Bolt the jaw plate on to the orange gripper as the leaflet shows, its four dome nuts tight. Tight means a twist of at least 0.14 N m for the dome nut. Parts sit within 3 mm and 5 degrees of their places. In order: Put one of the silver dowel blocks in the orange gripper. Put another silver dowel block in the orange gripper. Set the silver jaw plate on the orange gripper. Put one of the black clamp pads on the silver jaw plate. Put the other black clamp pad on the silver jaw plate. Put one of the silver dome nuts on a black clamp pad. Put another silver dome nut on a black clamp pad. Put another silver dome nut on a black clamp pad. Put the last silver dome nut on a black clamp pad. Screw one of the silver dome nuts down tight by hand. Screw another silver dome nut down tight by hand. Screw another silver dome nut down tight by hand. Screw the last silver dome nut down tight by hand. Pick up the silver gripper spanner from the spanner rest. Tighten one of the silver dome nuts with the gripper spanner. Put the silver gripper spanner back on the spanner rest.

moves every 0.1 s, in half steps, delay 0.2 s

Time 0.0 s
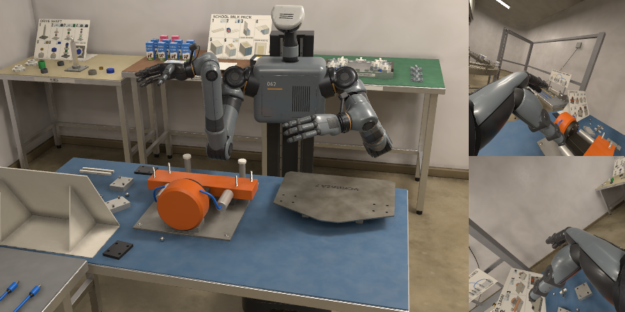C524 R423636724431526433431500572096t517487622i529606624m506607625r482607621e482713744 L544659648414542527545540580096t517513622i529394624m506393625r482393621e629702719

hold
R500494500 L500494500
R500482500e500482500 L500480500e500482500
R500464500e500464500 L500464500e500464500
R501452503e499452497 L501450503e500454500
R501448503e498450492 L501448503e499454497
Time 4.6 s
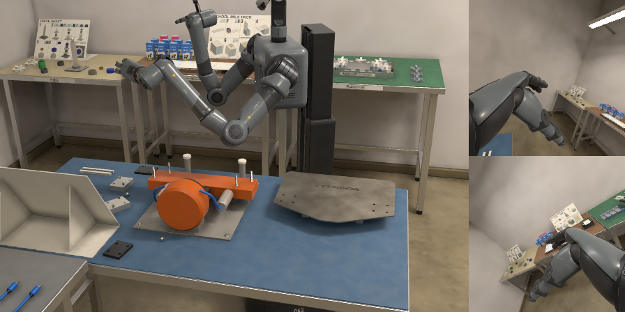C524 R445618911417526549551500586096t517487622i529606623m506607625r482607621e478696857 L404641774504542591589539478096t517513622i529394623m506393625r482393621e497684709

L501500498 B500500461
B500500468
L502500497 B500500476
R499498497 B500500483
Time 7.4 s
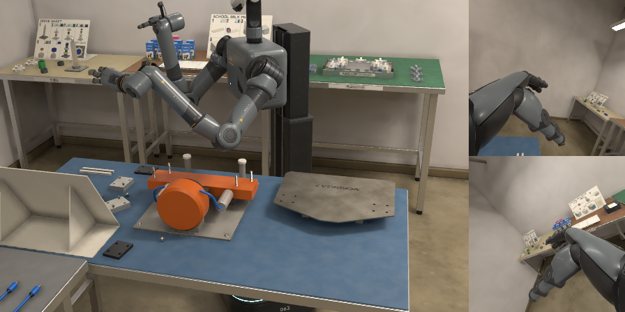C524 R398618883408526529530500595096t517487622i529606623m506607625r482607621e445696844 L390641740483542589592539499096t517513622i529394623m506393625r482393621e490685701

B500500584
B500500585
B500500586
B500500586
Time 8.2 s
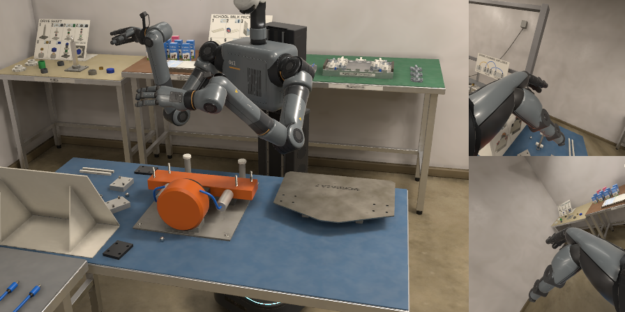C524 R376618809405526481481500598096t517487622i529606623m506607625r482607621e437696798 L438641680442542570581539543096t517513622i529394623m506393625r482393621e544684694

B500500569
B500500565
B500500559
R501500503 L499500502 B500500552
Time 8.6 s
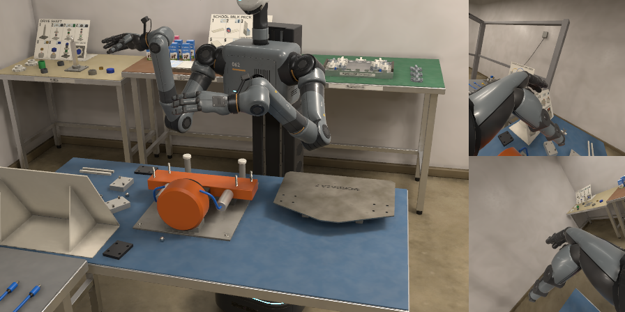C524 R379618776411526461460500592096t517487622i529606623m506607625r482607621e441696777 L467641663429542556570540559096t517513622i529394623m506393625r482393621e568685699

B500500545
R498500503 L496500502 B500500538
B500500531
B500500523
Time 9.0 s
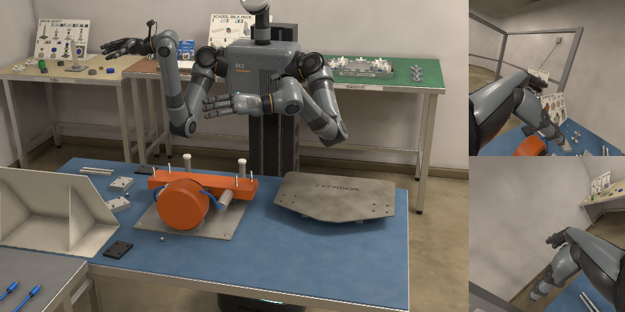C524 R385618754418526449447500585096t517487622i529606623m506607625r482607621e446696763 L489641655421542545560540569096t517513622i529394623m506393625r482393621e584685707

R499500502 B500500515
R498500503 L497498501 B500500507
R498500503
hold
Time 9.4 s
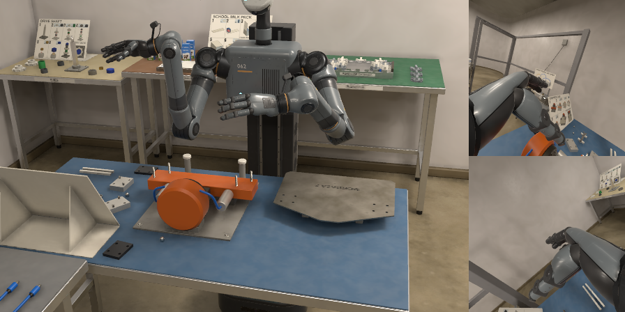C524 R388618745422526444442500581096t517487622i529606623m506607625r482607621e449696757 L498641653418542540556540573096t517513622i529394623m506393625r482393621e591685711

hold
hold
hold
R500506500e500506500 L500506500e500506500
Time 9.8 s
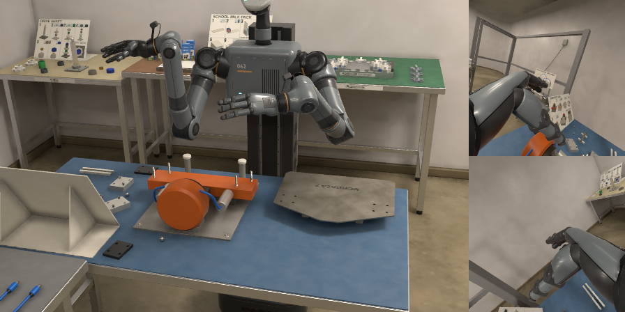C524 R388618745422526443442500581096t517487622i529606623m506607625r482607621e450696756 L498641653418542540556540573096t517513622i529394623m506393625r482393621e592684711

R500520500e500520500 L500520500e500520500
R500538500e502536501 L500538500e500536500
R500548500e504548505 L500548500e501546503
R500552500e505552508 L500552500e501548503
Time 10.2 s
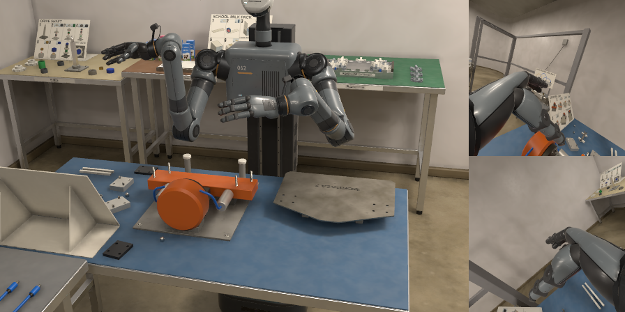C524 R388621745422526443442500581096t517487622i529606623m506607625r482607621e450698756 L498644653418542540556540573096t517513622i529394623m506393625r482393621e592686711

R500546500e502546504 L500546500e501544503
R500542500e500542500 L499542502e500542500
R500534500e495536492 L500534500e499538497
R501520498e493522489 L503522499e500528496
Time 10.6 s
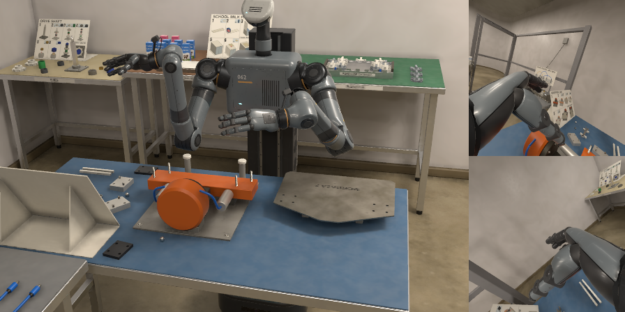C524 R388632745422526443442500581096t517487622i529606623m506607625r482607621e450708758 L497655653418542540556540573096t517513622i529394623m506393625r482393621e592696712

L503508499
hold
hold
hold
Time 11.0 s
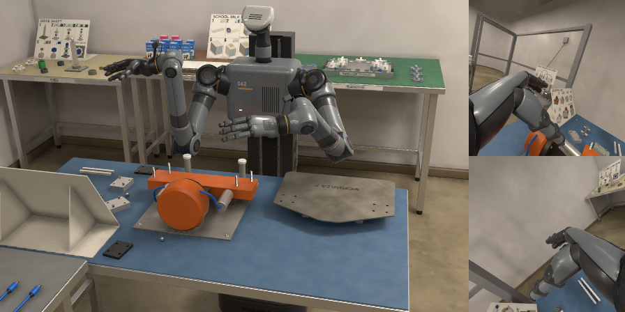C524 R388635745422526444442500581096t517487622i529606623m506607625r482607621e449713756 L498659652418542540556539573096t517513622i529394623m506393625r482393621e592702711

R500502500
hold
R499500502 L500502496496498500500
L502504485490492501500
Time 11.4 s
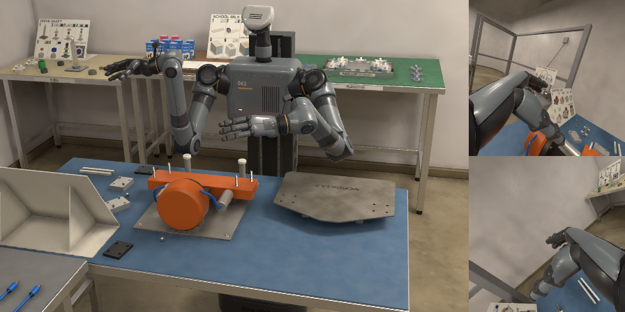C524 R388636745422526443442500581096t517487622i529606623m506607625r482607621e450713756 L498659653418542540556540573096t517513622i529394623m506393625r482393621e592702711

L507508474483486501500e512500503
L511512462475482499500e521498504
L520514451466478498500e523498505
L524516445458474496500e526498507
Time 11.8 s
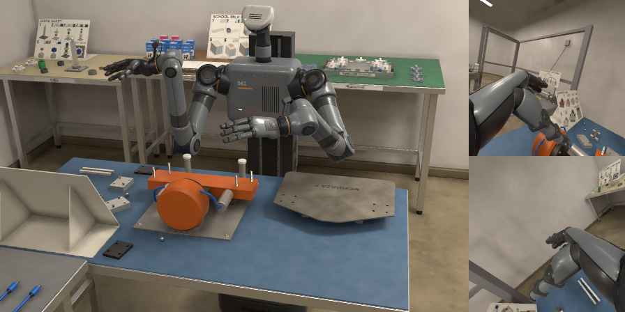C524 R388636745422526443442500581096t517487622i529606623m506607625r482607621e450713756 L498660648416545529550547573096t517513622i529394623m506393625r482393621e593702711

L531516437449470492500e532498510
L539516435441466490500e535498512
L548514433433464487500e538496514
L555508437424464482500e543494514
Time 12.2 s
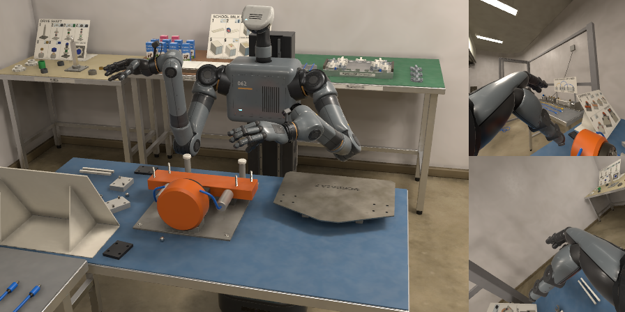C524 R388636745422526443442500581096t517487622i529606623m506607625r482607621e449713756 L504664634415553496539568562096t517513622i529394623m506393625r482393621e598701712

L560504443418462476500e543494517
L563498454414462471500e545492518
L565494467408464467500
L577492474402462461500
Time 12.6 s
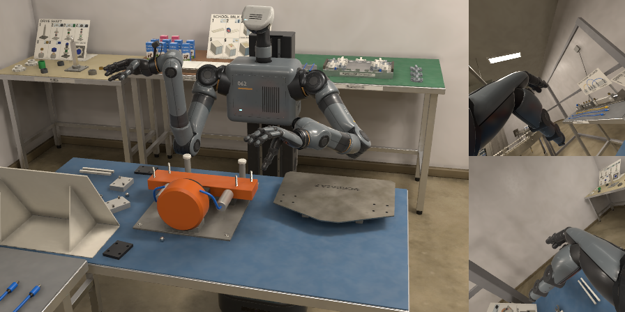C524 R388636745422526443442500581096t517487622i529606623m506607625r482607621e449713756 L516665619431546445538589526096t517513622i529394623m506393625r482393621e607700715

L603498476400458453500
L644510475396450439500
R503500499 L689524477391444422500
L713534492392446404500
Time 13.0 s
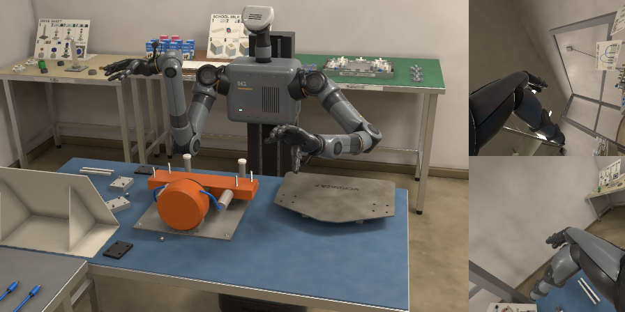C524 R388636745422526443442500581096t517487622i529606623m506607625r482607621e449713756 L537663612462506408565573478096t517513622i529394623m506393625r482393621e618697720

L710540513398454391500
L682546536410468387500
R498500503 L652556555421486384500e553444556
L628566566435502383500e542442547
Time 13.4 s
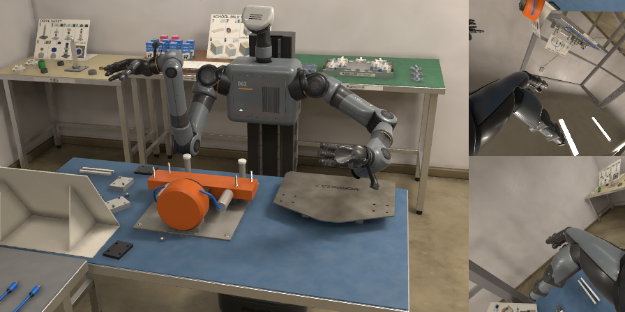C524 R388636745422526443442500581096t517487622i529606623m506607625r482607621e449713756 L581669612478451416597489480096t517513622i529394623m506393625r482393621e635689733

L618576576449516387500e535436542
L612578582463526398500e528434531
L606574583476532408500e519440526
L602564586487536417500e513444522
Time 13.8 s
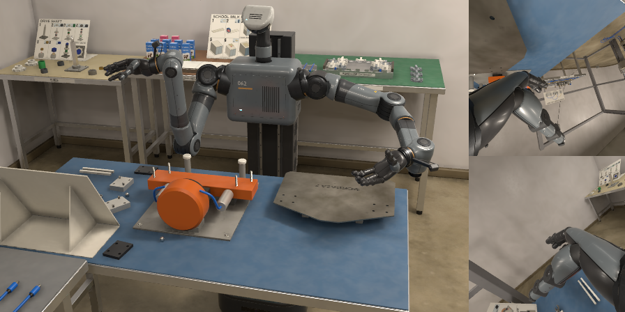C524 R388636745422526443442500581096t517487622i529606623m506607625r482607621e450713756 L606684628431455444555416499096t517513622i529394623m506393625r482393621e645676743

L596552581498536431500e507448511
L588540575505532442500e505452508
L576528567507528453500e502460508
L562516556507522465500e501472505
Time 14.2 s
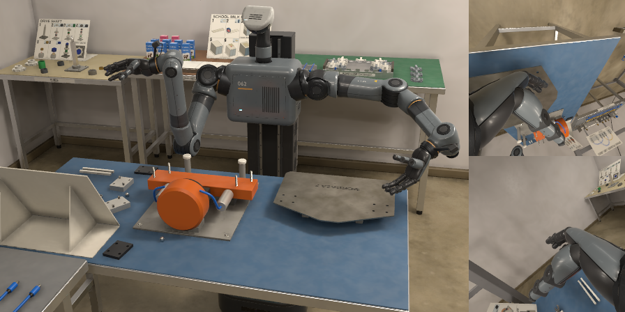C524 R388636745422526443442500581096t517487622i529606623m506607625r482607621e449713756 L627699647405500469501400500096t517513622i529394623m506393625r482393621e649663748

L547508542507518474500
L531504526505512484500
L514502511
L503500502501500498500
